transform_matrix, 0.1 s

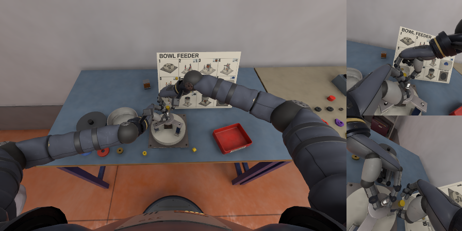R 564 27 124, 0 0 -100, 48 88 0, 31, tips 15 24 124, 23 70 125, 6 70 125, -10 40 66, -21 39 60. L 504 30 134, 23 -74 -63, -96 -28 -2, 9, tips 16 -31 124, 24 -54 125, 8 -55 124, -10 -42 56, -22 -42 51. Base. Head 0 55. Camera 119 0 679, 58 0 -82, 0 -100 0
right matrix: -0.878 0.479 0.001 0.564 0.479 0.878 0.003 0.027 0.000 0.003 -1.000 0.124; gripper: 0.031; thumb: 0.015 0.024 0.124; index: 0.023 0.070 0.125; middle: 0.006 0.070 0.125; ring: -0.010 0.040 0.066; little: -0.021 0.039 0.060
left matrix: 0.162 -0.959 0.231 0.504 -0.608 -0.281 -0.743 0.030 0.778 -0.020 -0.628 0.134; gripper: 0.009; thumb: 0.016 -0.031 0.124; index: 0.024 -0.054 0.125; middle: 0.008 -0.055 0.124; ring: -0.010 -0.042 0.056; little: -0.022 -0.042 0.051
base: 0.000 0.000 0.000
head: -0.001 0.959

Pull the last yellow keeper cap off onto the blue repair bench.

right matrix: -0.877 0.480 -0.001 0.566 0.480 0.877 0.002 0.027 0.002 0.001 -1.000 0.123; gripper: 0.023; thumb: 0.015 0.029 0.124; index: 0.023 0.066 0.125; middle: 0.006 0.065 0.125
left matrix: 0.181 -0.959 0.219 0.503 -0.615 -0.284 -0.736 0.030 0.768 -0.002 -0.641 0.120; gripper: 0.000; thumb: 0.018 -0.054 0.115; index: 0.021 -0.043 0.121; middle: 0.006 -0.045 0.120; ring: -0.011 -0.042 0.057; little: -0.021 -0.041 0.052
